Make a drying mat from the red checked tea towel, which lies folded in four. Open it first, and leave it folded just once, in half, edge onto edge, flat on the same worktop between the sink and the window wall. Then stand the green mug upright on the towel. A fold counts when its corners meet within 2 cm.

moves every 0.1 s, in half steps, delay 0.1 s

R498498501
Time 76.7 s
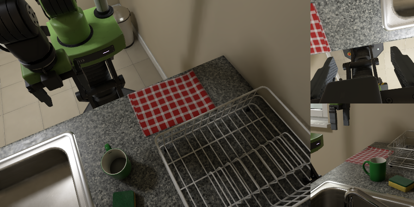C561 R435614320500600500409500458094e422529378

R506504492497500499500
R518514476495500497500
R534528454492500496500
R546538433488500495500
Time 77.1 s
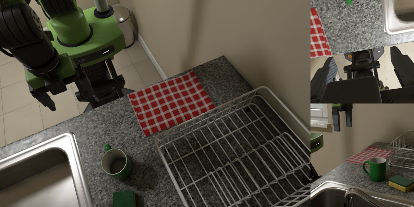C561 R440617314501600497409500458094e424532373

R552544425486500494500
R555544426485500492500
R553542429485500492500
R550540432486500494500
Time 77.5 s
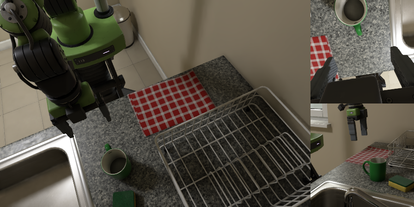C561 R452627298506599487409500458094e430542362

R539532444488500495500
R526520463492500496500
R513508481495500497500
R505500494
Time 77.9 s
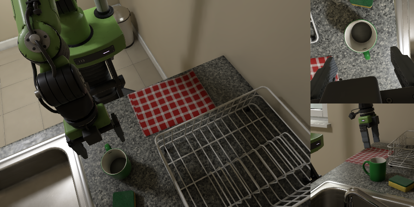C561 R458633289508598482409500458094e433549356

hold
hold
hold
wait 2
R495496504
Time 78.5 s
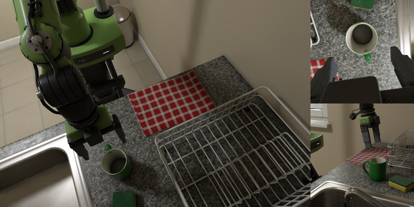C561 R459632288508598481409500458094e433549356

hold
hold
hold
R499516498
R502536493
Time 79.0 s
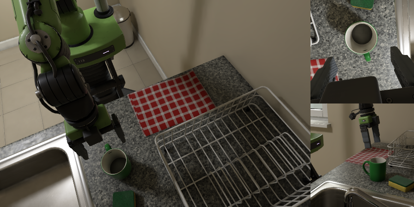C561 R458633289508598481409500458094e433550356

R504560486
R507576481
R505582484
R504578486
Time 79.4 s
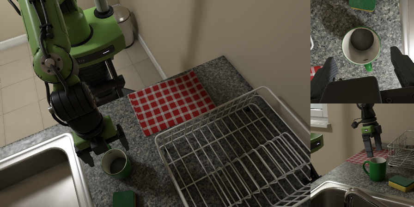C561 R460647285508598482409500458094e436560349

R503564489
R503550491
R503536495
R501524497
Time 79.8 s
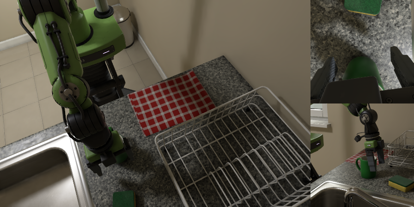C561 R461661283508598482409500458094e438568345

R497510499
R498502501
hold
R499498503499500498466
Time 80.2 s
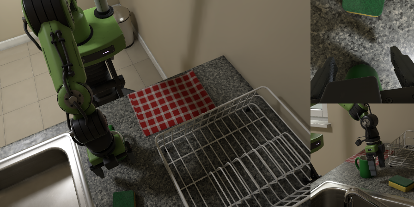C561 R461663282508598481409500458094e438570344

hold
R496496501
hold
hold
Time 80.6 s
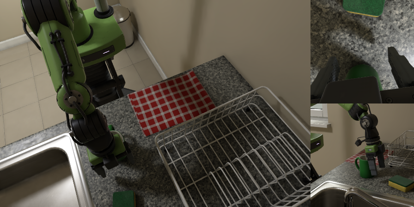C561 R461663282509598481409500458079e437569344

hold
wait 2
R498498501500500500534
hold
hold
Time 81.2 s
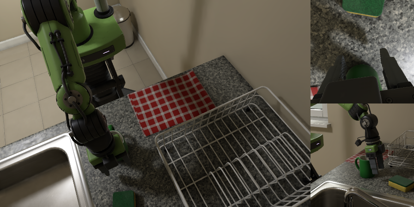C561 R461663282509598481409500458060e437570344

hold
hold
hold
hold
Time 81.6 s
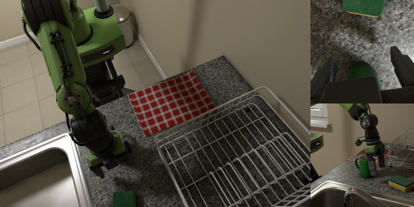C561 R461663282509598481409500458094e437570344

hold
R502498508
R508498519
R506496532
R496496541
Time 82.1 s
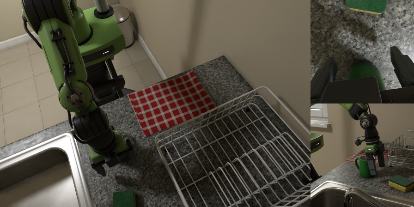C561 R462664285509598481409500458094e438569345

R485496545
R478498544
R481498539
R485498532
